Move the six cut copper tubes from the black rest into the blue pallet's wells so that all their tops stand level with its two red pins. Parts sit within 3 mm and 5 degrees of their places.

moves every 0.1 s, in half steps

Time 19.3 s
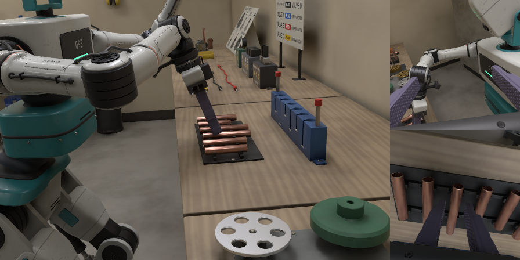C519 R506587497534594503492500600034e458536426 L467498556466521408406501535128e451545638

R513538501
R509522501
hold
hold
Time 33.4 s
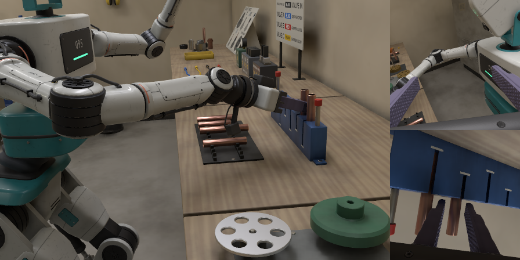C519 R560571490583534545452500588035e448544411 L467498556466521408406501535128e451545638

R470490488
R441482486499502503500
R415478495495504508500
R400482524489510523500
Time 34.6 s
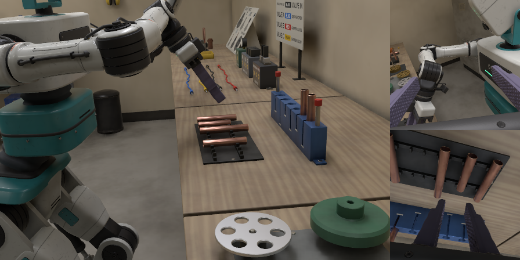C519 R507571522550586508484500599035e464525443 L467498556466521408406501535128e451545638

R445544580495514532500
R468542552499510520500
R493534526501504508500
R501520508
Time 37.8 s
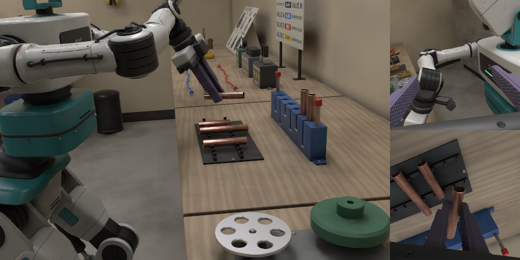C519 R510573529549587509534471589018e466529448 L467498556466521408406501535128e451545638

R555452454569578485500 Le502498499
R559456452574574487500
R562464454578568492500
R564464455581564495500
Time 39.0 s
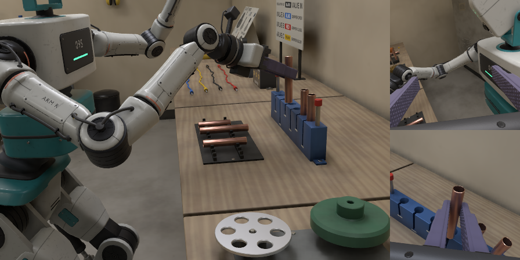C519 R555553502581539544549495413018e453565429 L467498556466521408406501535128e451545638

R536516499513504500500
R510516503
R499508503
hold
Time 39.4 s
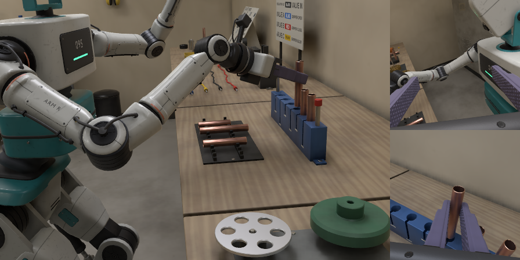C519 R560556502582536544548500412018e452567431 L467498556466521408406501535128e451545638

hold
hold
R498502501
R496506501
R498514501
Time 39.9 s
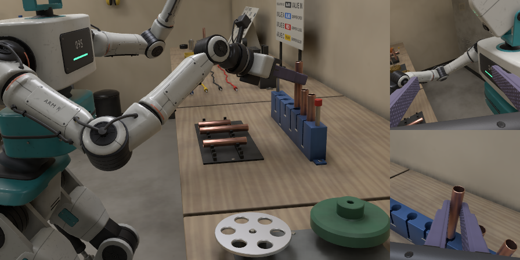C519 R559557503582536544548500412018e452567431 L467498556466521408406501535128e451545638

R500518500
R500514500
hold
hold
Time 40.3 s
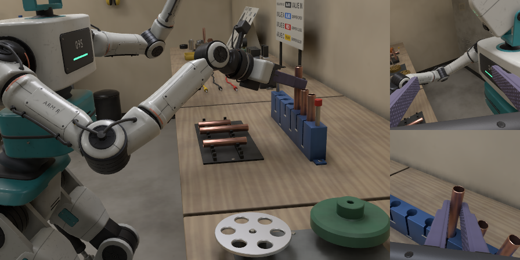C519 R559560503582536545548500412018e451569431 L467498556466521408406501535128e451545638

hold
R500510500
R500524500
R500536500
R500540500
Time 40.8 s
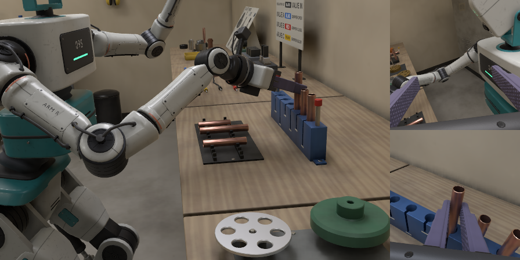C519 R559563503582536544548500412018e450571431 L467498556466521408406501535128e451545638

R500536500
R500530500
R499518498
R499510498500500500517
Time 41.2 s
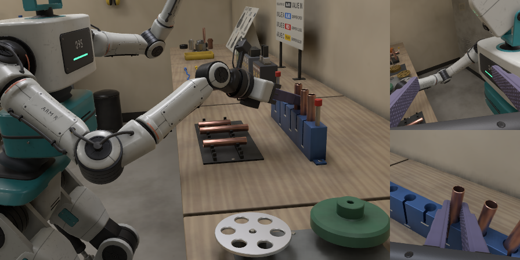C519 R559570503582536545548500412018e448574431 L467498556466521408406501535128e451545638

R500504500
hold
hold
hold
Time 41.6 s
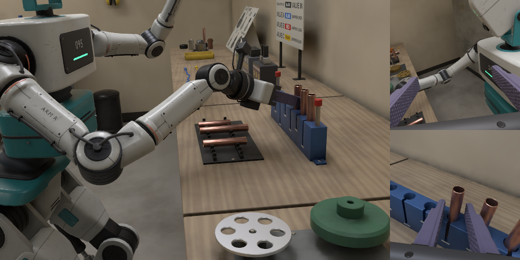C519 R559571502582536545548500412035e448574431 L467498556466521408406501535128e451545638

hold
R487494494
R470488488
R444480480498502505500
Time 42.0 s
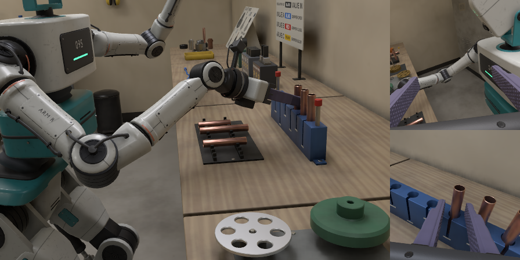C519 R555569501582537544548500412035e446575428 L467498556466521408406501535128e451545638

R418478481494506513500
R396482502487514528500
R385492524482522543500
R382500539478526551500e567446565
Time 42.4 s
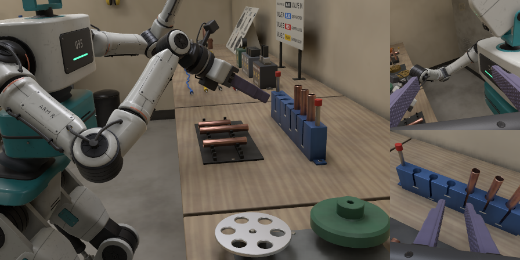C519 R532566502575559530536501407035e448571428 L467498556466521408406501535128e451545638

R382510550480528554500e576418572
R384520560483528558500e572396573
R389530563485528557500e558396576
R405542561487524552500e539418571
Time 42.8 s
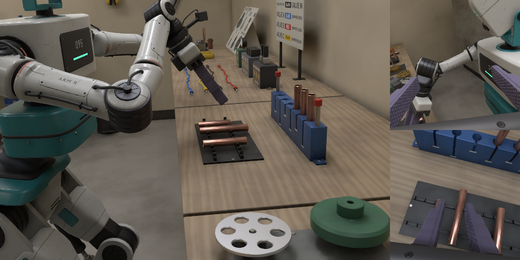C519 R508571515550586509516500401035e462552443 L467498556466521408406501535128e451545638

R427552555493520543500e523442557
R460550536496512529500e511464530
R487538518499506513500e504478505
R498520507
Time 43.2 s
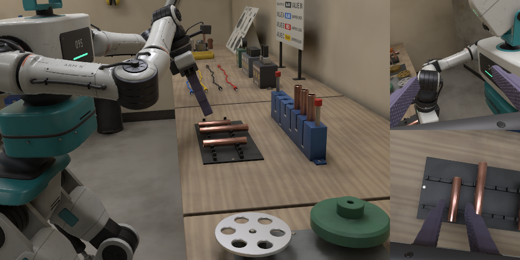C519 R501581522535594502508499400035e466543451 L467498556466521408406501535128e451545638

hold
R500500500
hold
R500502500
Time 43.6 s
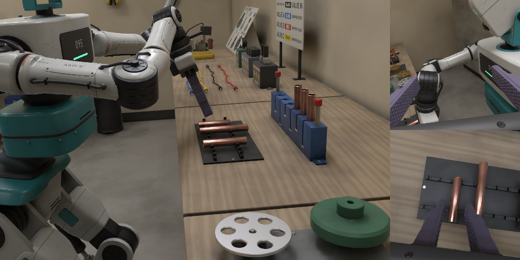C519 R501581522535594502508500400035e466543450 L467498556466521408406501535128e451545638

R504510500
R509522501e500496494
R515538501e499494485
R517548500
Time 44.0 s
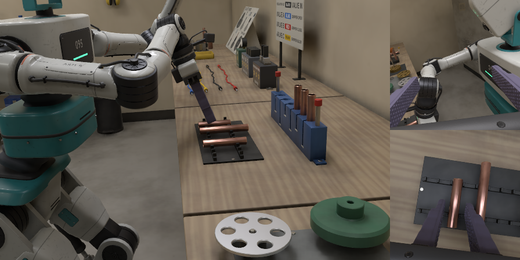C519 R503587522535594502508500400035e465543449 L467498556466521408406501535128e451545638

R513538501
R507522502
R503508501
hold
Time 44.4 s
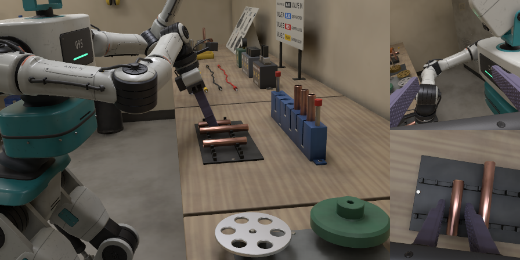C519 R505591522535594503508500400035e465545449 L467498556466521408406501535128e451545638

hold
R500500500502500499465
hold
hold
hold
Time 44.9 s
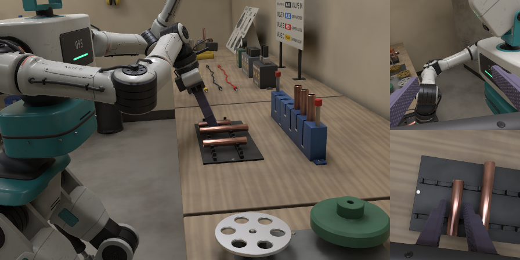C519 R504591522535594503508500400020e465545448 L467498556466521408406501535128e451545638

hold
hold
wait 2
R500492500
R500482500498496501500
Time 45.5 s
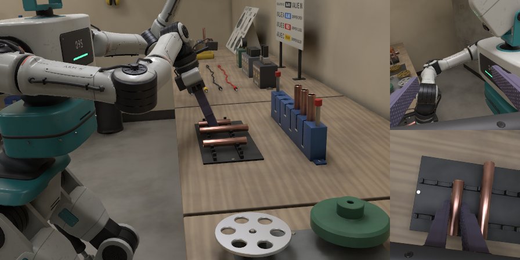C519 R504590522535594503508500400018e465545448 L467498556466521408406501535128e451545638

R504460499494486496500
R509440497485470488500
R521432494471446479500
R531434493458424473500
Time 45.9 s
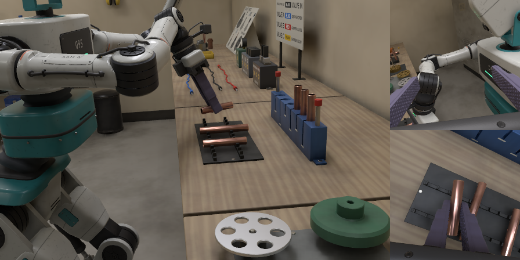C519 R508578521545589501537482409018e466537449 L467498556466521408406501535128e451545638

R543440488448418470500
R550448486440420471500
R558456485435424473500
R561460486430428477500
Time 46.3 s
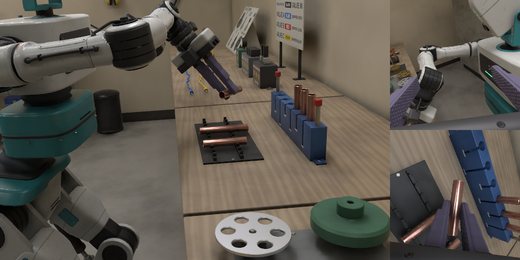C519 R519567518564577494570439462018e465523448 L467498556466521408406501535128e451545638

R563466485424432479500
R565472485420436481500
R567476486415442485500
R568480488412446488500
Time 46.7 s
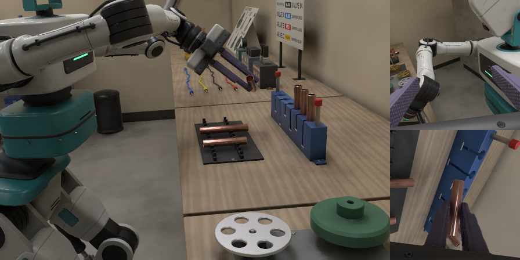C519 R532562515576563485564429528018e464514452 L467498556466521408406501535128e451545638

R567484490409450491500
R567486492406456494500
R570490493403462498500
R570496498406468501500
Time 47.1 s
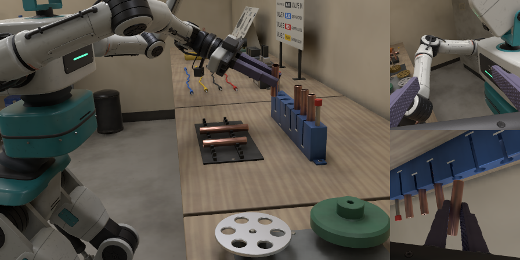C519 R549559513586542473540477589018e463508463 L467498556466521408406501535128e451545638

R564506500434480501500
R554514501466490500500
R532518501487496500500
R510516503
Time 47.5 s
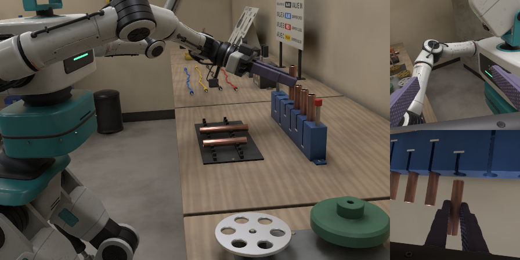C519 R559561513588535469533500594018e463512473 L467498556466521408406501535128e451545638

R499512503
hold
R500502500500500500500
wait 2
R497504499
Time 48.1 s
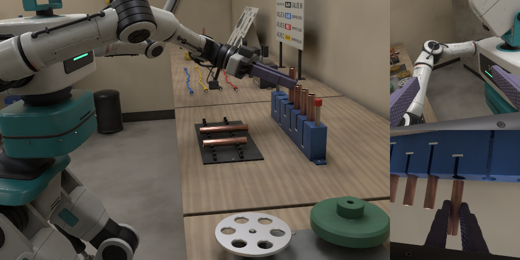C519 R559562513588535469533500594018e463513473 L467498556466521408406501535128e451545638

R497506499
R499512498
R500518500
R500514500
